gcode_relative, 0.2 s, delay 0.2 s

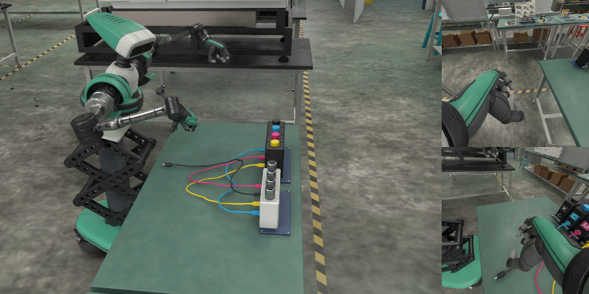R 415 -333 977, -39 33 -86, 64 77 1, 19, tips 17 23 106, 17 71 107, 6 44 74, -10 41 66, -22 39 60. L 494 294 1043, 12 -54 -84, -98 -21 0, 18, tips 17 -24 107, 17 -70 108, 6 -43 74, -10 -40 66, -21 -39 60. Base. Camera 799 -1887 1754, -12 87 -48, 99 13 -3

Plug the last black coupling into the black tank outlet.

T1 G91 G1 X-9.9 Y-5.5 Z-16.7 A-0.3 B-0.1 C7.4 S18.9
T2 G91 G1 X0.0 Y0.0 Z0.0 A0.0 B0.0 C0.0 S18.6
